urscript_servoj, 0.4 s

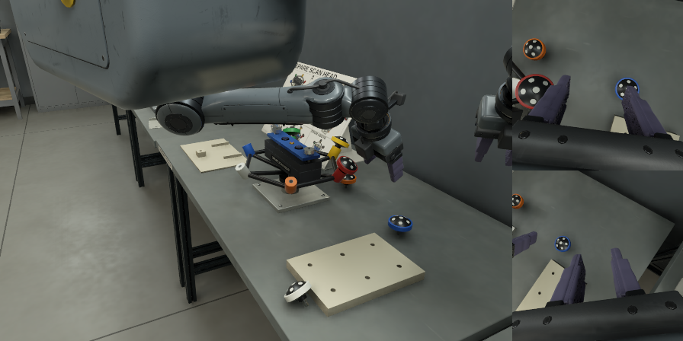R joints 78 56 -94 116 -46 -28 -70, 530 -186 266, 51 26 -82, 45 -89 0, 36. L joints 26 13 -53 93 -1 -82 -137, 549 32 164, 54 7 -84, -15 -97 -17, 70. Torso joints 560. Base. Camera -193 -383 531, 59 68 -43, 75 -66 0
servoj([1.3634, 0.9796, -1.6467, 2.0169, -0.8111, -0.4890, -1.2208]) # right
rq_move(157) # right
servoj([0.4619, 0.2272, -0.9227, 1.6247, -0.0229, -1.4281, -2.3980]) # left
rq_move(65) # left
set_torso([0.560])
set_base([0.000, 0.000, 0.0000])

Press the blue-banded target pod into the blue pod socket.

servoj([0.4958, 0.2069, -1.1298, 1.4892, 0.1480, -1.1865, -2.2090]) # left
rq_move(43) # left
set_base([0.000, 0.000, -0.0001])
